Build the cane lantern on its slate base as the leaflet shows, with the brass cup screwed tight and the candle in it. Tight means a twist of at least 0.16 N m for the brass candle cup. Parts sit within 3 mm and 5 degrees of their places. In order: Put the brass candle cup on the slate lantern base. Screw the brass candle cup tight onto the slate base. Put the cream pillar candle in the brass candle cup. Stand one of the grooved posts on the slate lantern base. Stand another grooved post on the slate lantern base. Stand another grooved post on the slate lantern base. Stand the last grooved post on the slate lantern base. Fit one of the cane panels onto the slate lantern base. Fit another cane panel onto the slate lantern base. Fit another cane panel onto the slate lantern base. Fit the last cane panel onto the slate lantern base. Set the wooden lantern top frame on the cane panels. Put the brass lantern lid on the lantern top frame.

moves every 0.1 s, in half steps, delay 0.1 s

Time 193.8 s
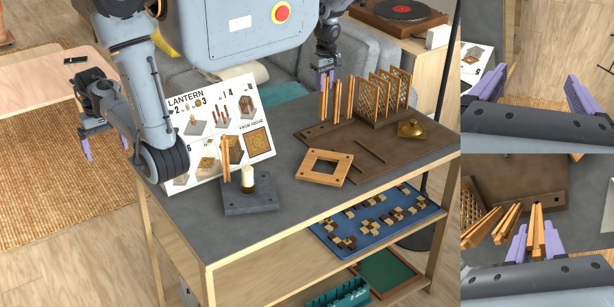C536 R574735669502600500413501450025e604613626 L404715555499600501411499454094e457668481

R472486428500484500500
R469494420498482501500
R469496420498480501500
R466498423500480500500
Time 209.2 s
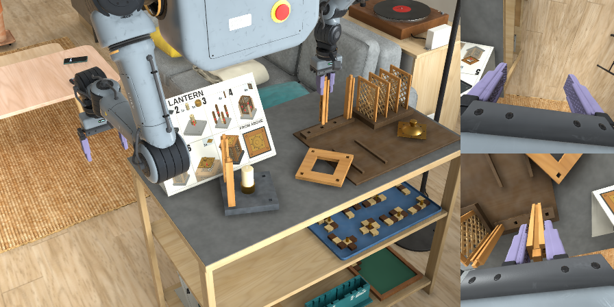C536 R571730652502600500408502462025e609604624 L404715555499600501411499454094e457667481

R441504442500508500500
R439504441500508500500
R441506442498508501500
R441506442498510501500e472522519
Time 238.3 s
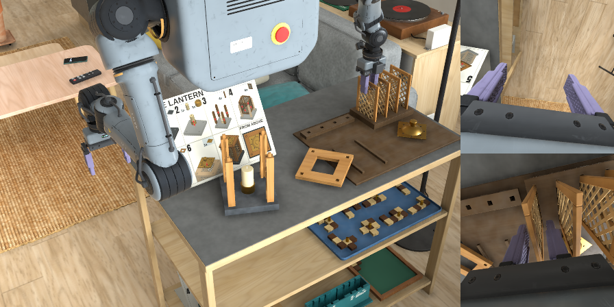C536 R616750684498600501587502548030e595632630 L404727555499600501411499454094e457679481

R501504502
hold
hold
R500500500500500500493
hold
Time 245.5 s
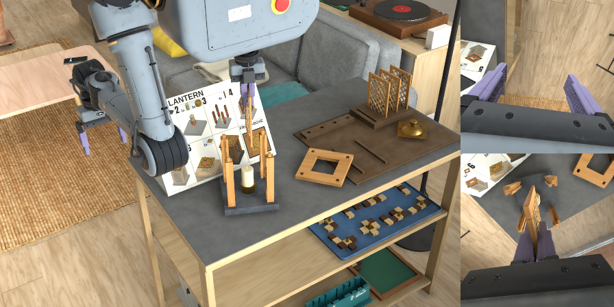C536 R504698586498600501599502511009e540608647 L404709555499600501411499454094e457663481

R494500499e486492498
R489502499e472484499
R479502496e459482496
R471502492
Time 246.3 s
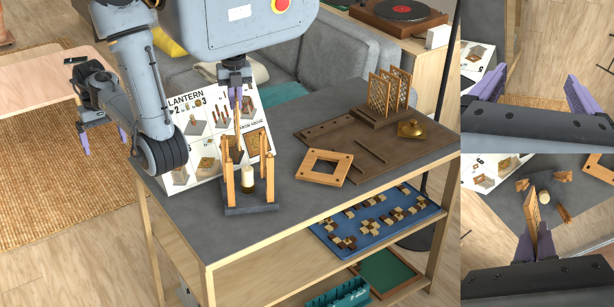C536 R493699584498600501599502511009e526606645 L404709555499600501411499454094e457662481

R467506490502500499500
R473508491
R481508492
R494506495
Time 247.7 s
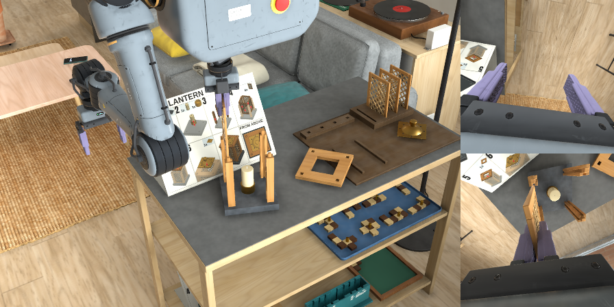C536 R486702581499600502599501511009e519609642 L404709555499600501411499454094e457662481

R500506500
R500508500
R500506500
R500506500
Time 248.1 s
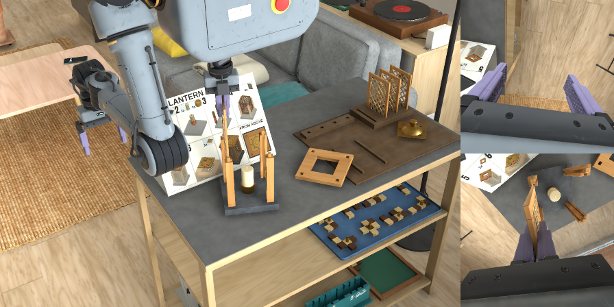C536 R486703581499600502599501511009e519609641 L404709555499600501411499454094e457662481

R500506500
R500506500
R500506500
R500508500e500498500
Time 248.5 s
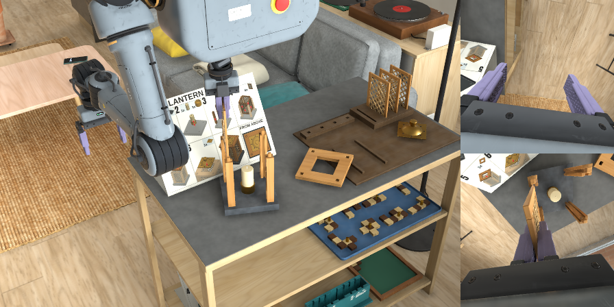C536 R486705581499600502599501511009e520610641 L404709555499600501411499454094e457662481

R500508500
R500508500
R500508500
R500508500
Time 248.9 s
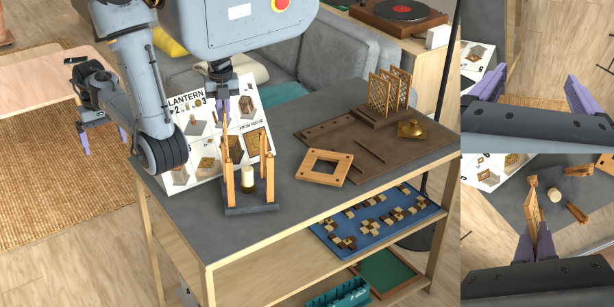C536 R486707581499600502599501511009e520611641 L404709555499600501411499454094e457662481

R500510500
R500512500
R500512500
R500510500
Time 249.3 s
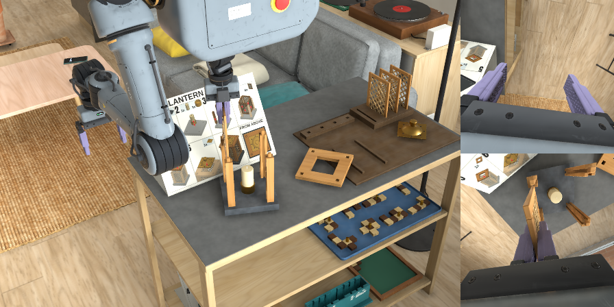C536 R486709581499600502599501511009e520612640 L404709555499600501411499454094e457662481

R500510500
R501510502
R501510502
R500512500
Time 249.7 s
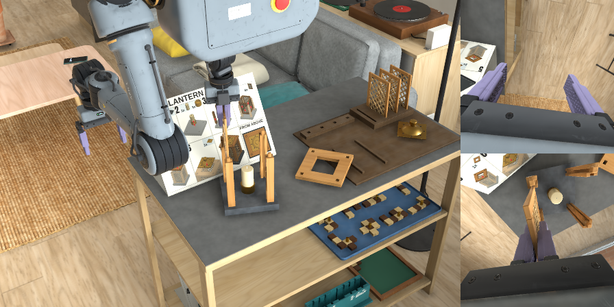C536 R486711582499600502599501511009e520613640 L404709555499600501411499454094e457662481

R499512498
R499510498
R500510500
R500510500
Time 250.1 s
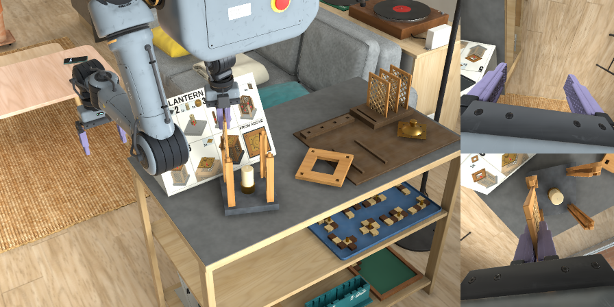C536 R486714581499600502599501511009e521615639 L404709555499600501411499454094e457662481

R500510500
R500512500
R500512500
R502510499
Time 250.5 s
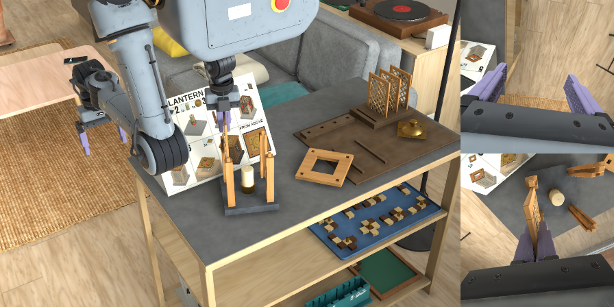C536 R486717582499600502599501511009e521617639 L404709555499600501411499454094e457662481

R502510499
R500510500
R500510500
R500510500
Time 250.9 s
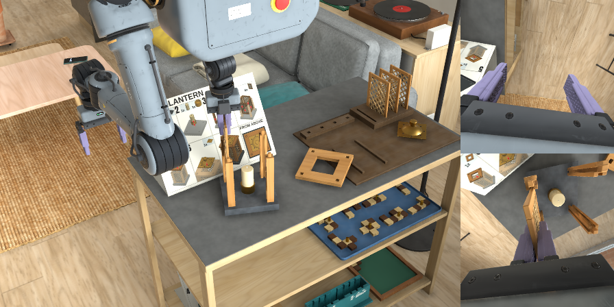C536 R486719581499600502599501511009e522618638 L404709555499600501411499454094e457662481

R500512500
R500512500
R500510500
R500510500
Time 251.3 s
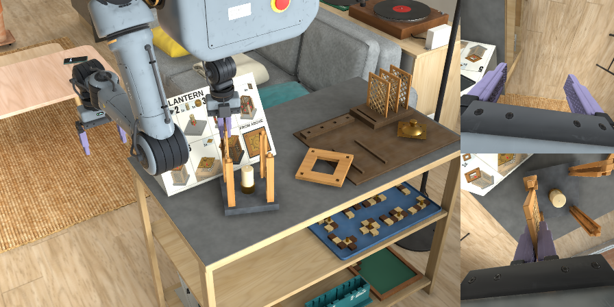C536 R486722581499600502599501511009e522619638 L404709555499600501411499454094e457662481

R500510500
R500512500
R500512500
R500510500
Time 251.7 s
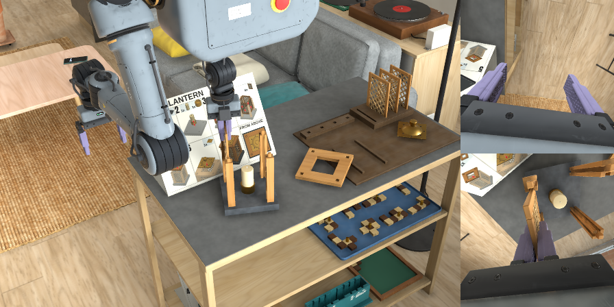C536 R486724581499600502599501511009e522621637 L404709555499600501411499454094e457662481

R500510500
R500512500
R500512500
R500510500
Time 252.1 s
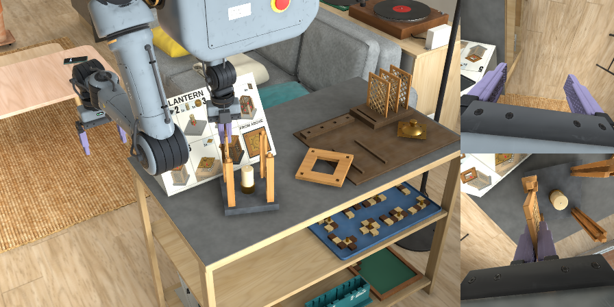C536 R486727581499600502599501511009e522622637 L404709555499600501411499454094e457662481

R500510500
R500510500
R500510500
R500510500
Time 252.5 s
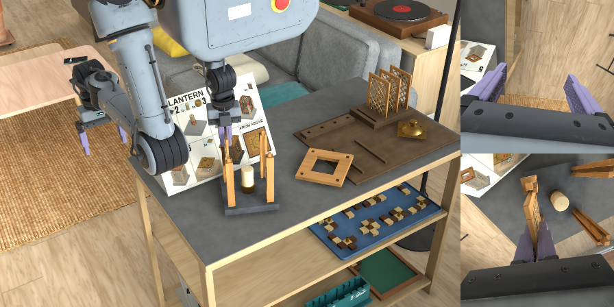C536 R486729581499600502599501511009e523623636 L404709555499600501411499454094e457662481

R500512500
R500512500e494502499
R500510500
R500510500
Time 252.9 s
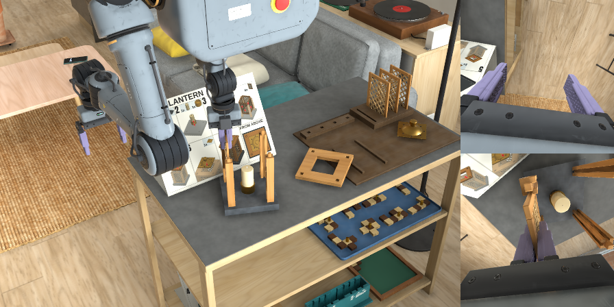C536 R486732581499600502599501511009e522624635 L404710555499600501411499454094e457662481

R499510498
R499510498
R500510500
R500512500
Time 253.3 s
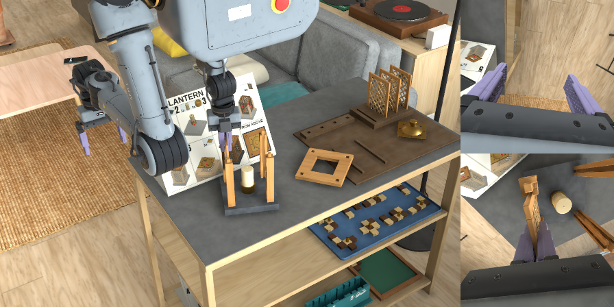C536 R486734581499600502599501511009e522626635 L404709555499600501411499454094e457662481

R500512500
R500510500e512512496
R500510500
R500512500e512514496
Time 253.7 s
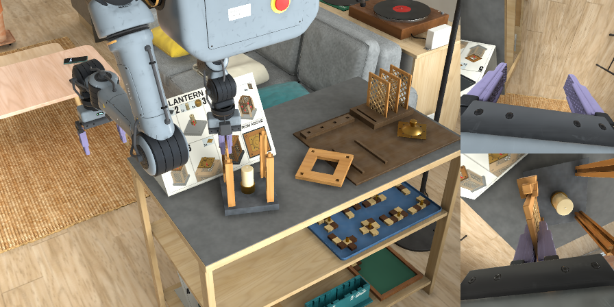C536 R486736581499600502599501511009e523627634 L404709555499600501411499454094e457662481

R500512500
R501510502
R500510500
R500512500
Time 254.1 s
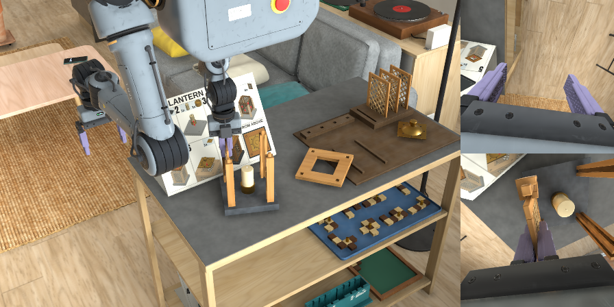C536 R486739582499600502599501511009e525630633 L404709555499600501411499454094e457662481

R502512499
R500510500
R500510500
R500510500
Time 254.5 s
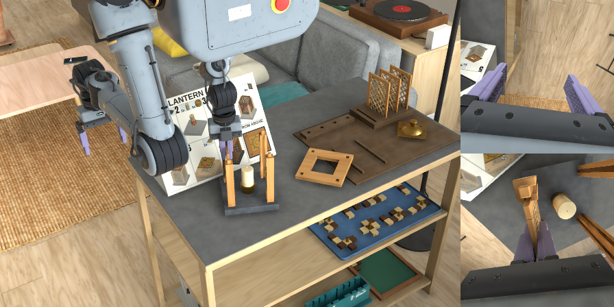C536 R486742581499600502599501511009e525631632 L404709555499600501411499454094e457662481

R500510500
R499510498
R499512498
R500512500
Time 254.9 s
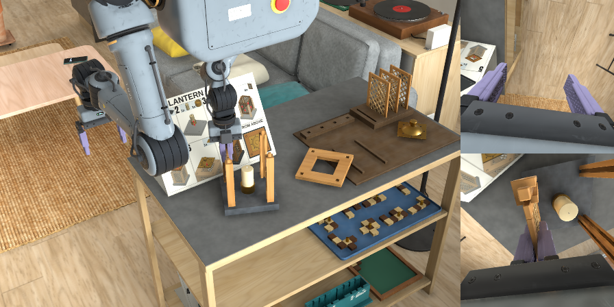C536 R486744581499600502599501511009e525632631 L404709555499600501411499454094e457662481

R500510500
R500508500
R500508500e508508497
R502508499
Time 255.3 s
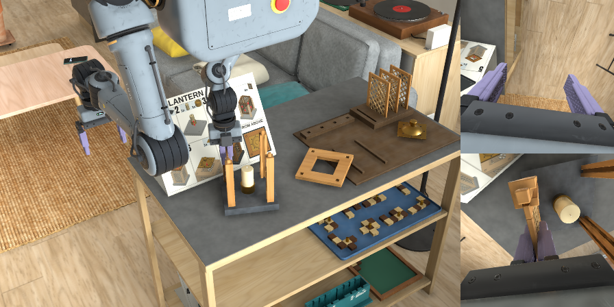C536 R486746582499600502599501511009e525633630 L404709555499600501411499454094e457662481

R500506497e516512495
R500500500e500500500
R502500499
hold
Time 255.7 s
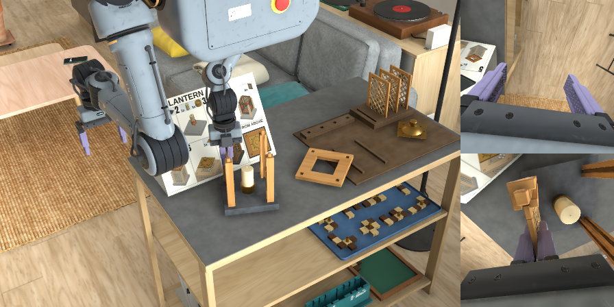C536 R486747582499600502599501511009e526635630 L404709555499600501411499454094e457662481

hold
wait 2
R499500498500500500517
hold
hold
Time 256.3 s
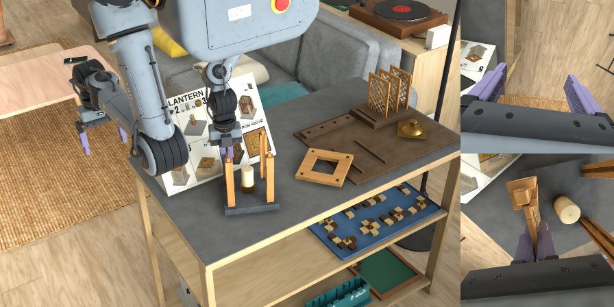C536 R486747582499600502599501511009e525634630 L404709555499600501411499454094e457662481

hold
hold
hold
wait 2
R502488499
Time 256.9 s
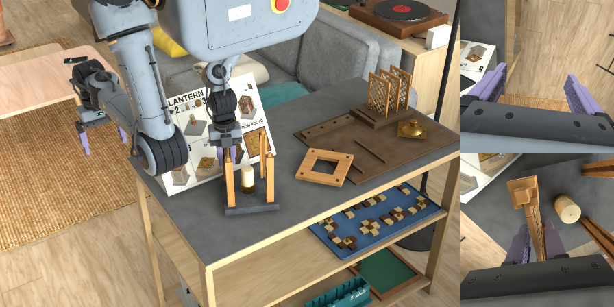C536 R486747581499600502599501511026e525634630 L404709555499600501411499454094e457662481

R502474499
R498456501
R498440501500500500504
R500426503
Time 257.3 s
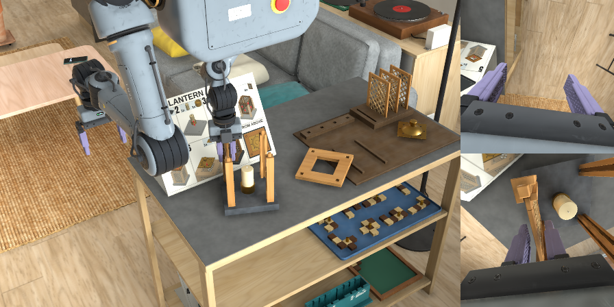C536 R486741581498600502599501511026e526632632 L404709555499600501411499454094e457662481

R504422505
R519436515499498498500e515458529
R539454528
R556472540500496500500
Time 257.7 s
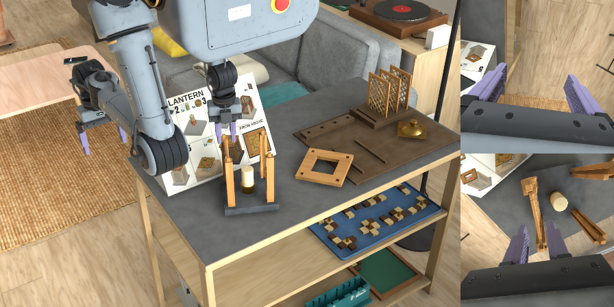C536 R488725583498600502599501512030e528624637 L404709555499600501411499454094e457662481

R565486548500494500500
R569490553500494500500
R567488554500494500503
R569488550499494498500e604474508
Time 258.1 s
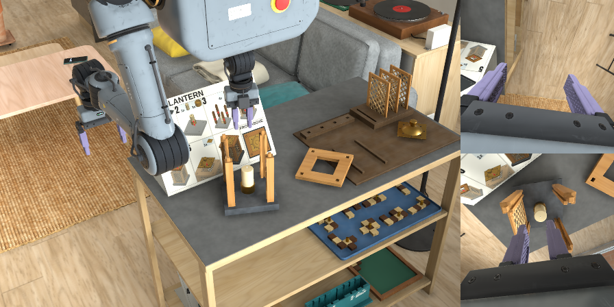C536 R501721593498600502599502515030e545616644 L404709555499600501411499454094e457662481

R569490550500496500500
R570490552500496500500e613474489
R567488554500494500503e613474479
R569488553500494500495
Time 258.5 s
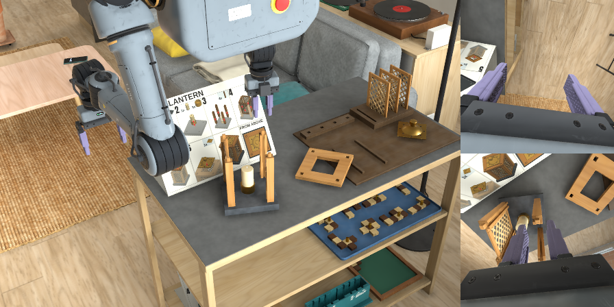C536 R517718605498600501598501519033e569610644 L404709555499600501411499454094e457662481

R569490553500494500500
R567490554500494500500
R569488553500494500500e586470457
R569488553500496500500
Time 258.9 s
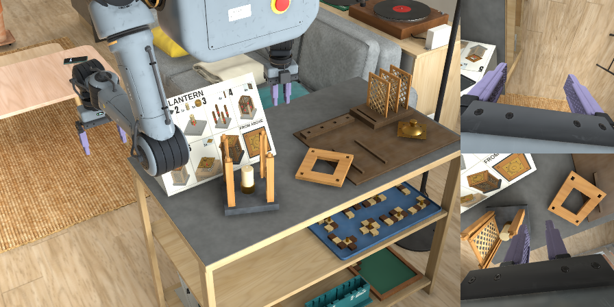C536 R532715617498600501597501524028e590602638 L404709555499600501411499454094e457662481

R569488550500496500500
R567488552500494500500
R570490552500494500500
R570490555500494500500
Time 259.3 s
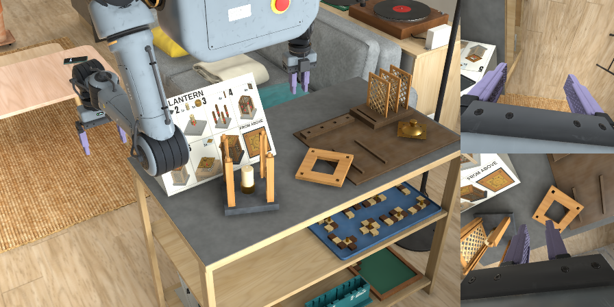C536 R547713628498600501596501528028e606596628 L404709555499600501411499454094e457662481

R570490555500494500500
R569490553500496500500
R566488553502496499500
R566488553502494499500
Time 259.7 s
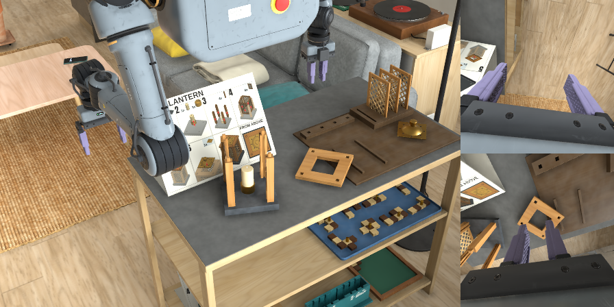C536 R563710640498600500595502532028e614591619 L404709555499600501411499454094e457662481

R569488553500494500500
R569488553500494500500
R567490552500494500500
R567490552500496500500
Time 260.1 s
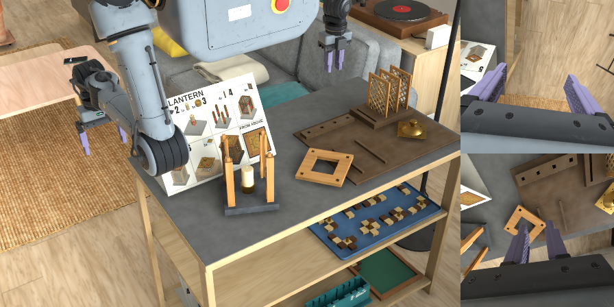C536 R578708652498600501593502536028e618589614 L404709555499600501411499454094e457662481

R567490552500496500500
R567488552500494500500
R567488552500494497500
R567490552500494497500
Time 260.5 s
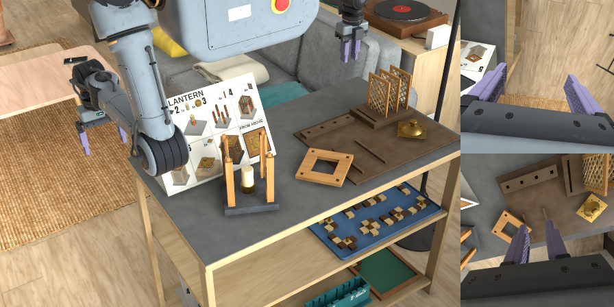C536 R593705664497600500592502540028e619588613 L404709555499600501411499454094e457662481

R566490553500494500504
R569488553500496500500
R569488553500496500500e479502529
R567488554500494500500
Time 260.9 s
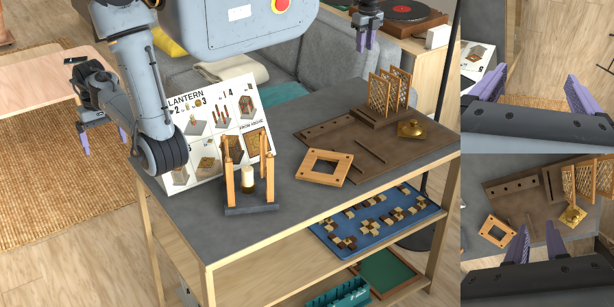C536 R608703675498600500590502544028e616589617 L404709555499600501411499454094e457662481

R565488556502494499504
R558492543502496499497
R548492536502496499500
R534494524
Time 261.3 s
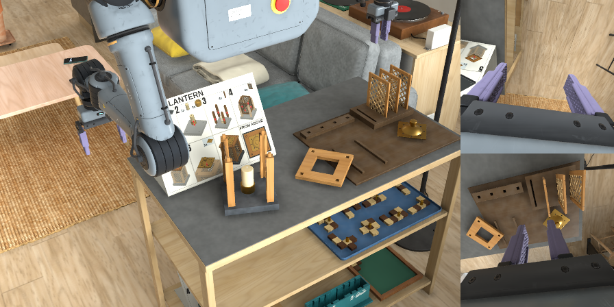C536 R623700687498600500588502547032e609592625 L404709555499600501411499454094e457662481

R519496515500498500507
R510500507
hold
R500500500
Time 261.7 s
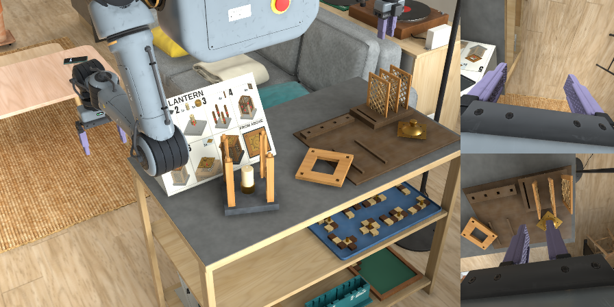C536 R628699691498600500587502549029e605594629 L404709555499600501411499454094e457662481

hold
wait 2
R500504500 L500504500
R500514500e498510501 L500514500e500512500
R500526500e500526500 L500526500e500528500
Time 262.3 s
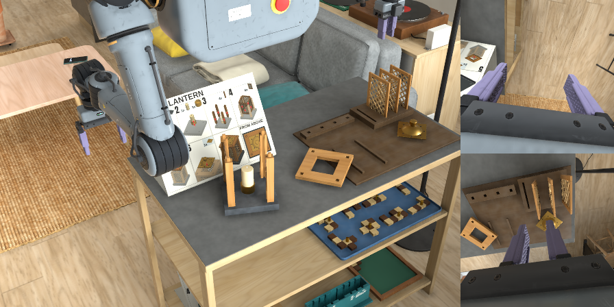C536 R628700691498600500587502549029e605594629 L404710555499600501411499454094e457662481

R500538500e500538500 L500538500e500538500
R502550499e497546502 L500548500e502540499
R500548500e497546502 L500548500e502540499
R500544500e498542501 L500546500e500540500
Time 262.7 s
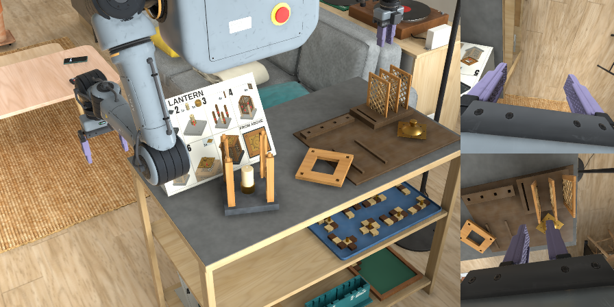C536 R628708691498600500587502549029e604602630 L404718555499600501411499454094e457670481

R500540500e500540500 L500542500e500540500
R500540500e500540500 L500540500e500540500
R500538500e500538500 L500538500e500540500
R500536500e502538499 L500536500e500540500
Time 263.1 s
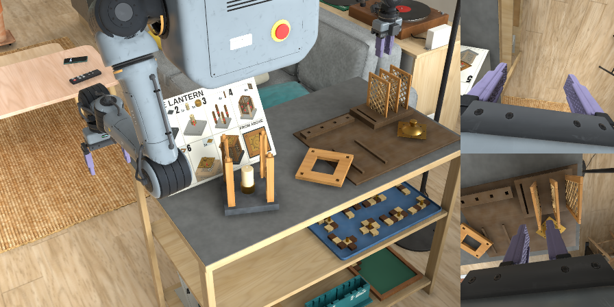C536 R628718690498600500587502549029e604611630 L404728555499600501411499454094e457679481

R500538500e502540499 L500536500e500540500
R500540500e500540500 L500540500e500540500
R500540500e500540500 L500540500e500540500
R500534500e502536499 L500534500e500540500
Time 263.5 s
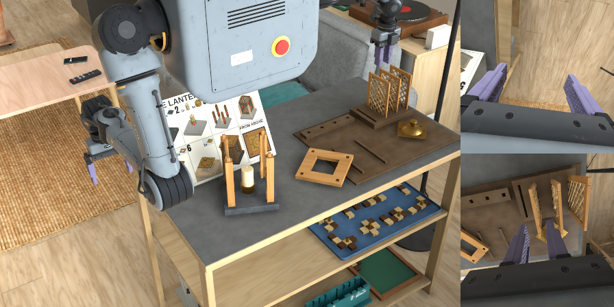C536 R628727691498600500587502549029e604620630 L404737555499600501411499454094e457688481

R500524500e505528496 L500524500e498538501
R500510500 L500512500
R500502500 L500502500
hold
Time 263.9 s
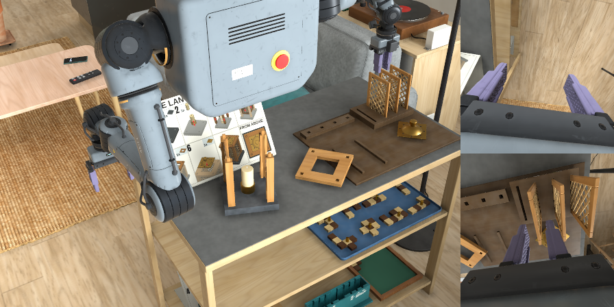C536 R628732690498600500587502549029e605626629 L404742555499600501411499454094e457695481

hold
hold
R500506500
R500514500
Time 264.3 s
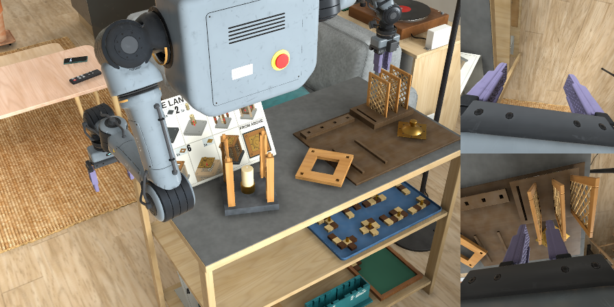C536 R628732691498600500587502549029e605626629 L404742555499600501411499454094e457694481

R500524500
R501532502500500497500
R500538500
R498542501
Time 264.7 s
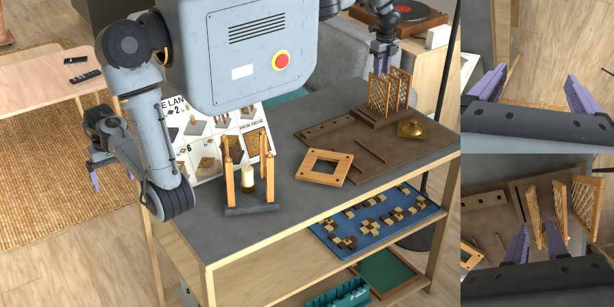C536 R628737691499600500587501549029e602629631 L404742555499600501411499454094e457694481

R501544502
R500542500
R500536500
R501530502
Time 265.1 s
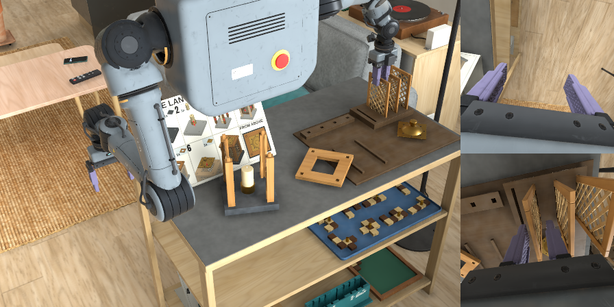C536 R628746691499600500587501549029e597637632 L404742555499600501411499454094e457694481

R500522503
R500514500
hold
hold
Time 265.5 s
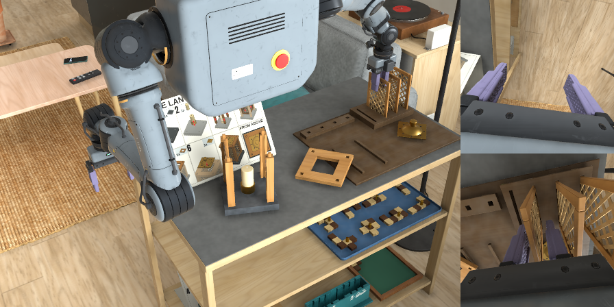C536 R628751691499600500587501549029e594643633 L404742555499600501411499454094e457694481

R498500501500500500493
hold
R500500500
R500500500500500500504
